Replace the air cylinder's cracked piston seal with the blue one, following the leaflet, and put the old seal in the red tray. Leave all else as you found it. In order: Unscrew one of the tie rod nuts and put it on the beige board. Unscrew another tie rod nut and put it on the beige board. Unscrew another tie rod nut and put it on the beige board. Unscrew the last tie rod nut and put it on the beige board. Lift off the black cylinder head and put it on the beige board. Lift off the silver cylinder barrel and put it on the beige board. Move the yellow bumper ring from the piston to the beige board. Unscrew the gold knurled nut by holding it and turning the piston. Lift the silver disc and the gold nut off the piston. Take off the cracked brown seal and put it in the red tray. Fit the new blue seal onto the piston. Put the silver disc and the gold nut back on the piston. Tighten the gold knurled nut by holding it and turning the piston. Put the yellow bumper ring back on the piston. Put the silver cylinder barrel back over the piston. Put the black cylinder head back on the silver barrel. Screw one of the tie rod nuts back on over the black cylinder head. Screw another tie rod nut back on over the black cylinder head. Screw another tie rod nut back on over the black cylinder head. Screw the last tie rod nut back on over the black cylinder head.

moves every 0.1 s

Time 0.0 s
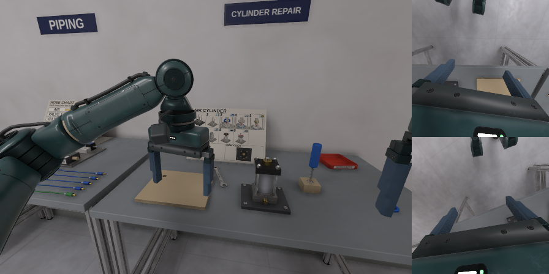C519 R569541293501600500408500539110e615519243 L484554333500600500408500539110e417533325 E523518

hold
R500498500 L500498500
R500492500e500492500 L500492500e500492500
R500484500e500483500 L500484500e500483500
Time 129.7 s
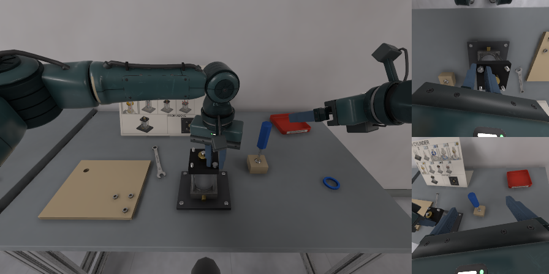C538 R561555344473558577594500533110e629537251 L503586331500600500406500535020e431526310 E500538

L500500500500562500500
L500500500500563500500
L500500500500563500500e500505501
L500501500500563500500
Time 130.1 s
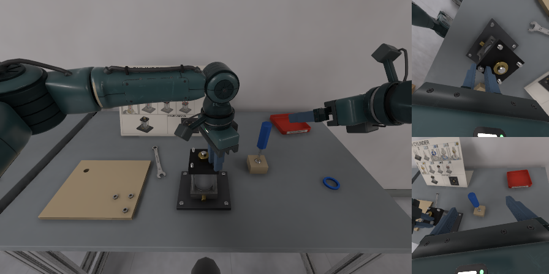C538 R561555344473558577594500533110e629538251 L503586331500600500469500595020e431529311 E500538

L501501500500563500500
L500500500500563500500e500502500
L500499500500562500500
L500500500500562500500
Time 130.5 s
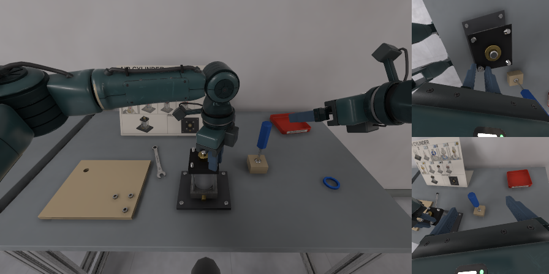C538 R561555344473558577594500533110e629537251 L503585331500600500555500583020e431530311 E500538

L500500501500563500500
L500501500500563500500e499502500
L500500500501563500500
L499500500501563500500
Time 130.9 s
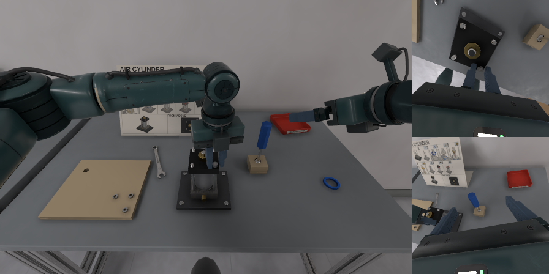C538 R561555344473558577594500533110e629537251 L503586331500600500600500508020e431532311 E500538

L500500500500562500500
L500500500500560500500e499501500
L501500500500552500500
L500500500500541500500
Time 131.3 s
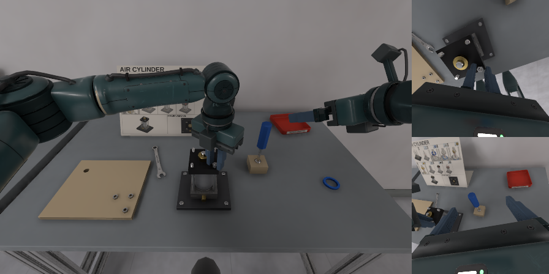C538 R561555344473558577594500533110e629537251 L503586331500600500575500434020e431534311 E500538

L500500500500525500500
L500499500500512500480
hold
hold
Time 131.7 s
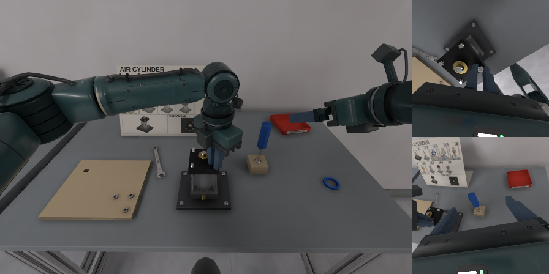C538 R561555344473558577594500533110e630537251 L503586331500600500563500423012e431534311 E500538

hold
hold
hold
L501500499500475500500
L501500499500450500500e501497500
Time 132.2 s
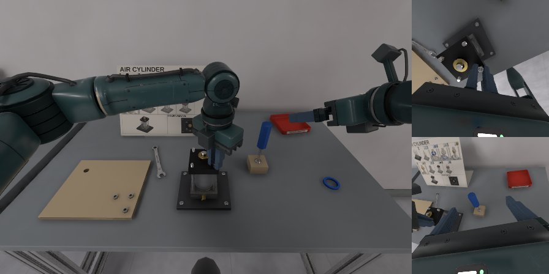C538 R561555344473558577594500533110e630537251 L503586331500600500579501439012e431534311 E500538

L501500499500438500500
L501500499500437500500e499494499
L500500500500437499500
L501500500500436499500
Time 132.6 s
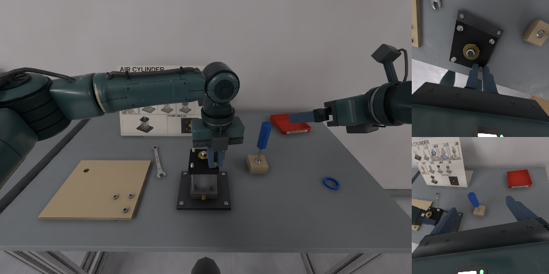C538 R561555344473558577594500533110e629537251 L503585331500600500597500523012e431533311 E500538

L501500500500437500500e499496499
L501500500500437500500
L501500499500438500500
L501500499500438500500e500494499
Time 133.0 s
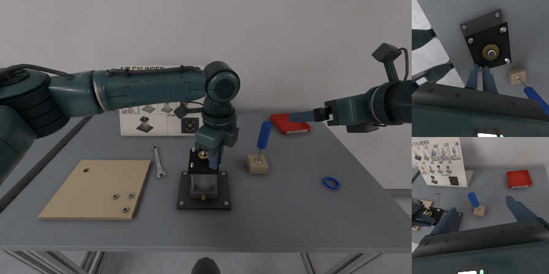C538 R561555344473558577594500533110e629537251 L503585331500600500543500591012e431531311 E500538

L501500499500438500500
L501500499500437499500
L500499499500437499500e499494499
L500499499500437499500
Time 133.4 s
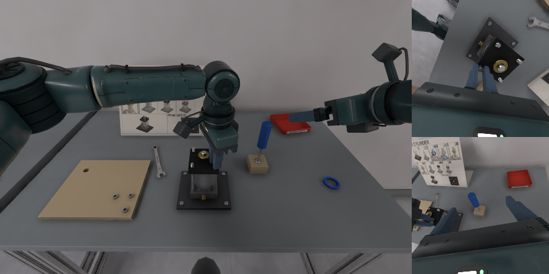C538 R561555344473558577594500533110e629537251 L503585331500600500455500590012e431529310 E500538

L500500499499437500500
L500500499499438500500e501493499
L500500499500438500500
L500500499500437500500
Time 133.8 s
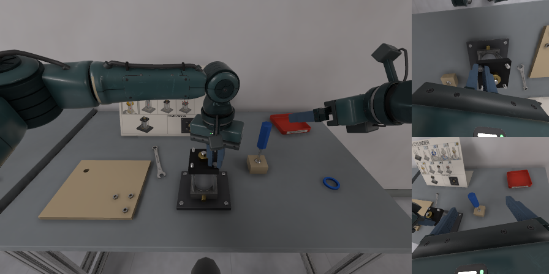C538 R561555344473558577594500533110e629537251 L503585331500600500402500521012e431526310 E500538

L500500499500437500500e502494499
L500500499500438500500
L500500499500437500500e501491498
L500500499500439499500
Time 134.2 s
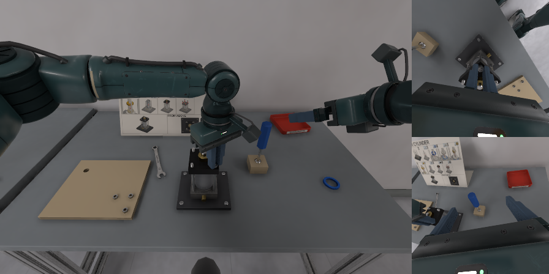C538 R561555344473558577594500533110e629537251 L503585331500600500423500436012e432523310 E500538

L500500499500448500500
L500500499500460500500e501493498
L500500499500475500500
L500500499500488500514
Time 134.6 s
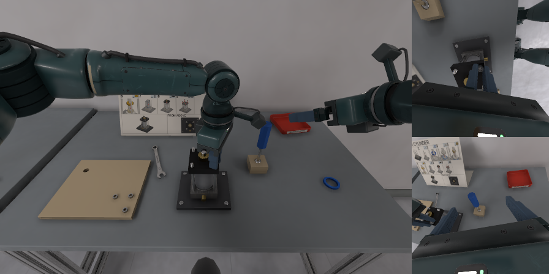C538 R561555344473558577594500533110e629537251 L503585331500600501463501407012e432520309 E500538

L500500499499496500508
hold
L500500500500500500500
L500500500500504500500
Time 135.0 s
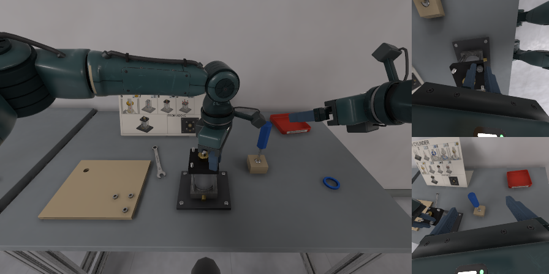C538 R561555344473558577594500533110e629537251 L503585331500600500464500407020e432520309 E500538

L500500500500525500500
L500500500500548500500
L500499500500560500500e498505501
L500500500500563500500
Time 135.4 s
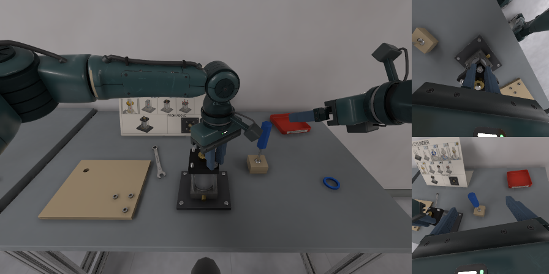C538 R561555344473558577594500533110e629537251 L503585331500600500414500449020e432523309 E500538

L501500500500562500500
L500500500500563500500e499509502
L500500500500563500500
L500500500500563500500e500505501
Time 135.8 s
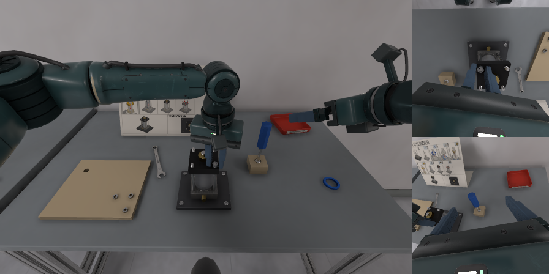C538 R561555344473558577594500533110e629537251 L503585331500600500406500535020e431526310 E500538

L501500500500562500500
L500499501500563500500
L499500501500562500500e500505501
L500501501500563500500
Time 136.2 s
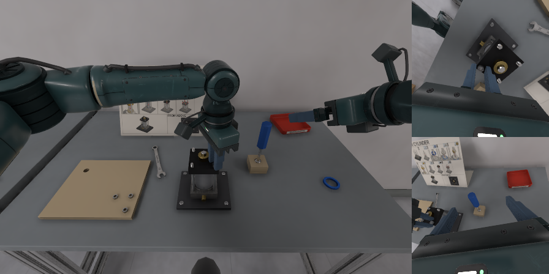C538 R561555344473558577594500533110e629537251 L503585331500600500469500595020e431529311 E500538

L501501500500563500500
L501501499500563500500e501505501
L500500500500563500500
L500500500500562500500
